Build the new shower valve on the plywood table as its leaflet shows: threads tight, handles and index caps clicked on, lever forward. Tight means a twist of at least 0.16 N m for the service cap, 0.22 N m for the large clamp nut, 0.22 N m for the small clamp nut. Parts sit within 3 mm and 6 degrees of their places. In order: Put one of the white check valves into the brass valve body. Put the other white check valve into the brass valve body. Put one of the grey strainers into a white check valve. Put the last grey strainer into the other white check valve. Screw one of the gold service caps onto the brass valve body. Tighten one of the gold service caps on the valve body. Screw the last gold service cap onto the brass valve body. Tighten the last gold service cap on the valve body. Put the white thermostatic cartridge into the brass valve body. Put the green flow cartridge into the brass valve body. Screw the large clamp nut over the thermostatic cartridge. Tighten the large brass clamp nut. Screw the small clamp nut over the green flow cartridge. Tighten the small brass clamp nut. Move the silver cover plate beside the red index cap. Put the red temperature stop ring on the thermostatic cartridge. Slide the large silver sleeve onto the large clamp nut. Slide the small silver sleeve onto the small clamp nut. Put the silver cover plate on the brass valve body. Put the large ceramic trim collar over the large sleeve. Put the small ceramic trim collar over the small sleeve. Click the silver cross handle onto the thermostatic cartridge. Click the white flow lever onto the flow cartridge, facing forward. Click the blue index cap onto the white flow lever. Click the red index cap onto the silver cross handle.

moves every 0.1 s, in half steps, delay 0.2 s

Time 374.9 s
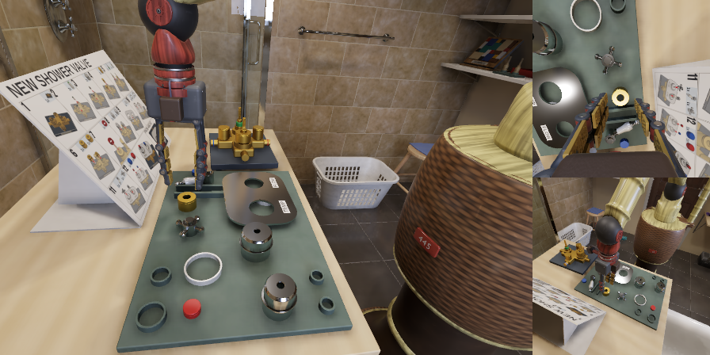C531 R465570366500600501400500496048e545432362

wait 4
R502496500
hold
hold
hold
R502504500
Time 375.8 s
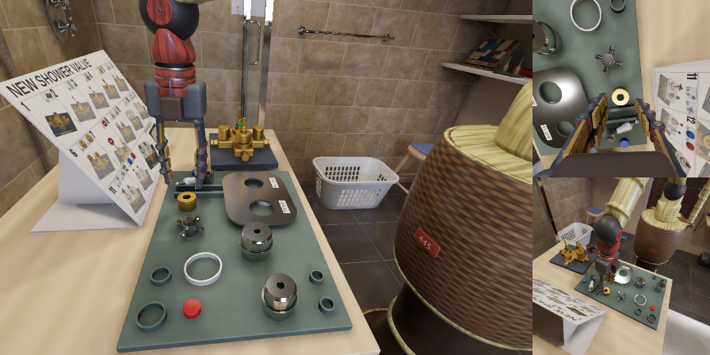C531 R464570366499600501400500496048e545432362

R504514501498500500503
R504524501
R502530500
R502532500
R504530501500500500503
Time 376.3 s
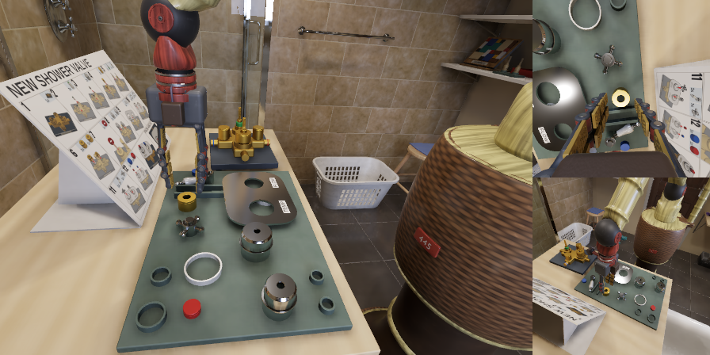C531 R465574367500600500400500496048e543435363

R504524501500500500497
R504518499
R502506499
hold
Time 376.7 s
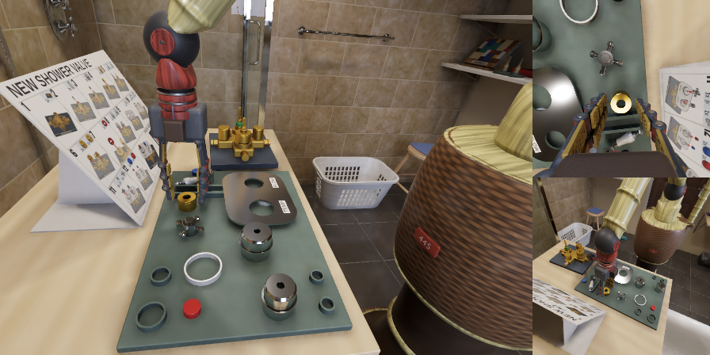C531 R465581367500600500400500496049e541439363

hold
hold
R502496500500500500484
hold
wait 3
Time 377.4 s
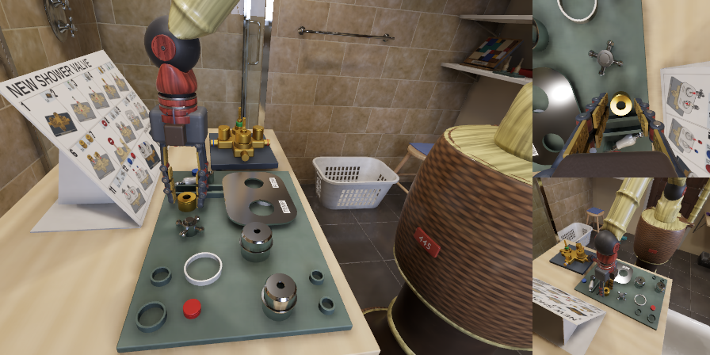C531 R465581367500600500400500496047e541439363

hold
hold
hold
hold
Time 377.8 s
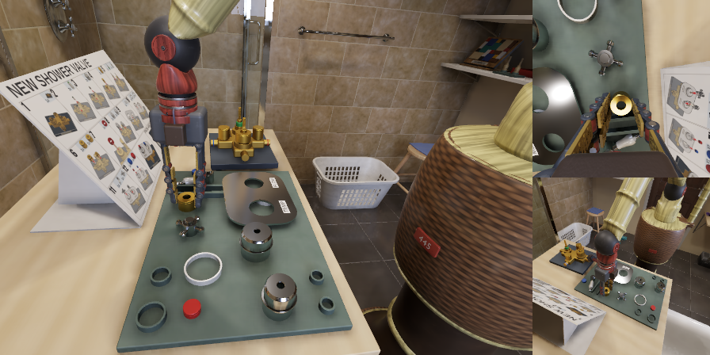C531 R465581367500600500400500496037e541439363

hold
R502478499
R502458500
R503432503
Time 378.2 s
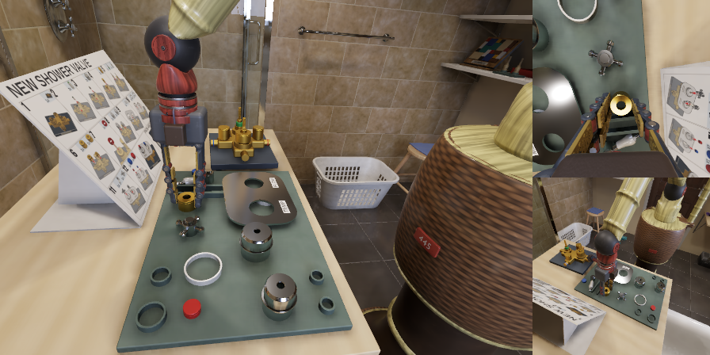C531 R465581367500600500400500496036e541439363

R509418506
R506410508
R508412510
R508420516
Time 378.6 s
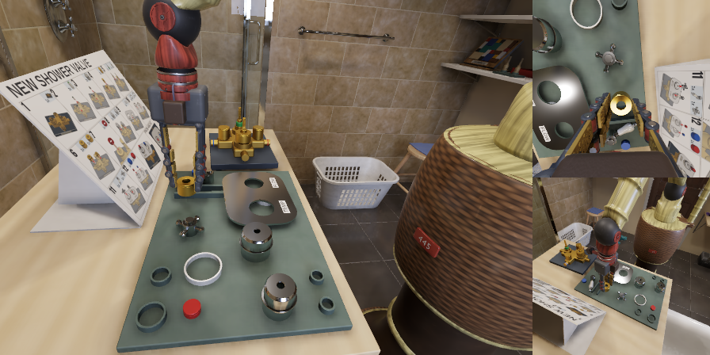C531 R465569367500600500400500496036e546431363

R510432527500496498500
R513452548500490500500
R515470567500486500500
R516486578500482500500
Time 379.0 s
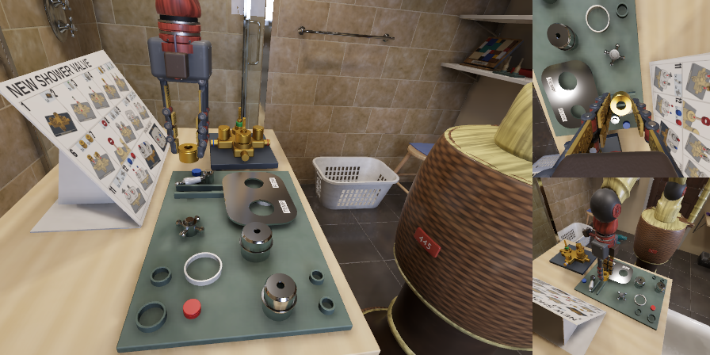C531 R467552372500600500400500494036e554421366

R515492582500480500500
R515492584502482500500
R517492584502482500500
R519492583502482500500
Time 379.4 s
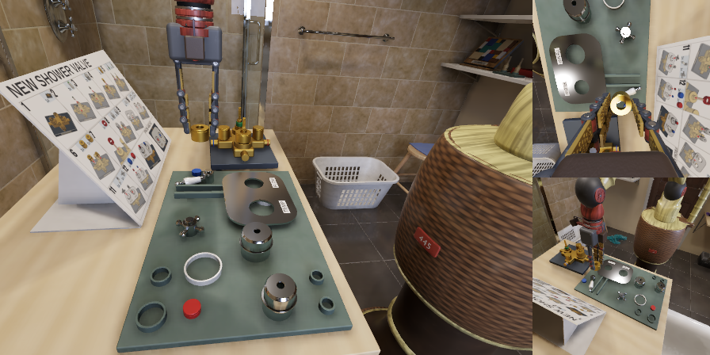C531 R470549387500600499402500482036e555420372

R519492583502482500500
R517490582502482500500
R516490580500480500500
R515490582500480500500
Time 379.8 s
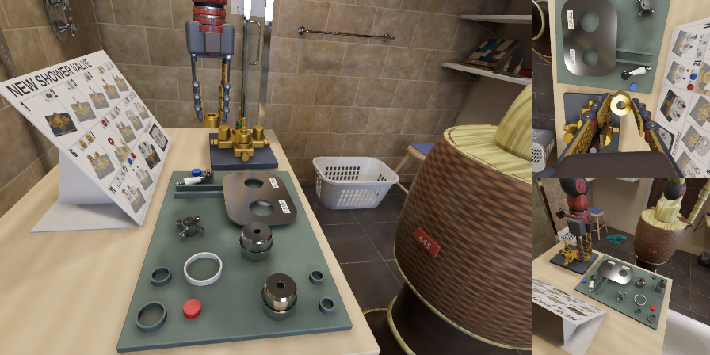C531 R473548408500600499406499467036e558421383

R515490584502482500500
R517490584502482500500
R517490582502482500500
R517490582502482500500
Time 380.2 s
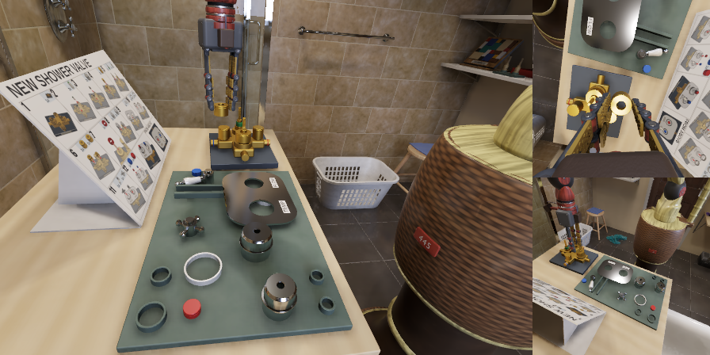C531 R476547426500600499411499454036e558423391

R518494580502482500500
R525500576502486500500
R532506572502492500500
R532510555
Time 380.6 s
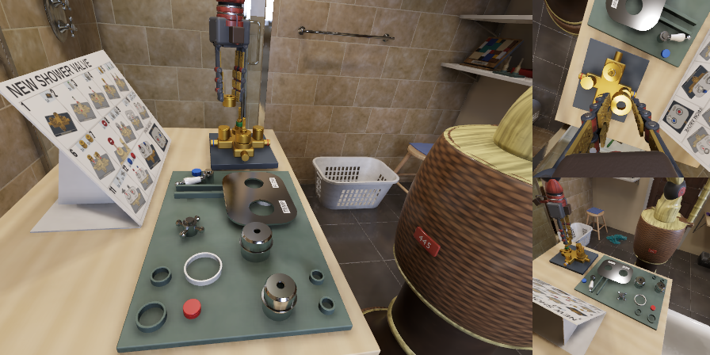C531 R479546442500600499417499444036e559425398

R526510537
R515504516
R507498504
hold
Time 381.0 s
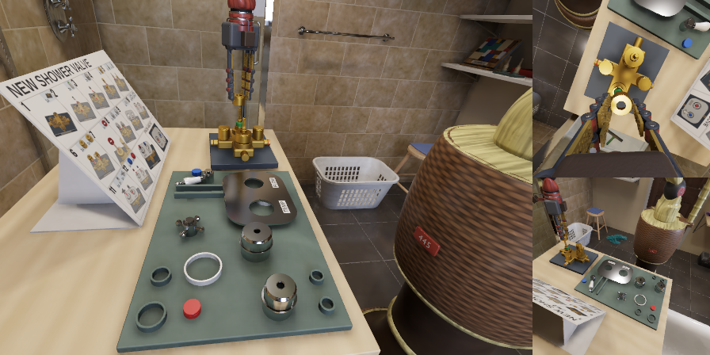C531 R485549456500600500420499441036e561427405

hold
hold
hold
hold
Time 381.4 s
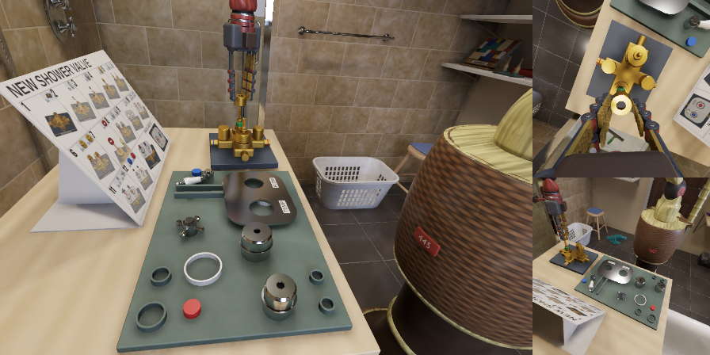C531 R485549456500600500419500441036e561427405

R502502499
R500508498
R500518498
R500522500
R502524500
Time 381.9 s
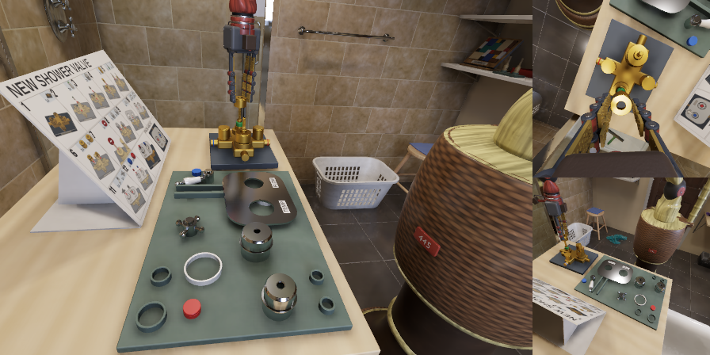C531 R485552456500600500419500441036e560428405

R502522500
R502524499
R503526497
R503526497
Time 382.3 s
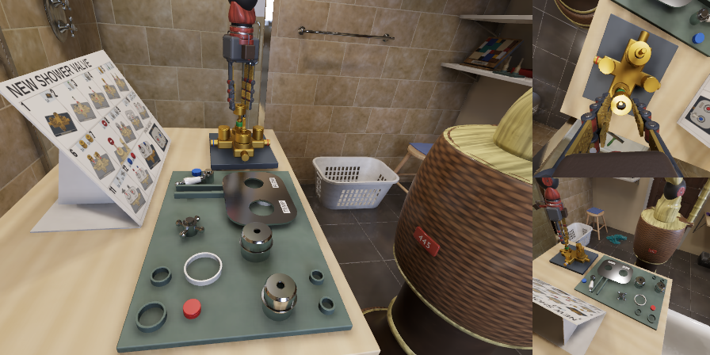C531 R485558456500600500419500441036e558432406

R502524499
R502518499
R502512499
hold
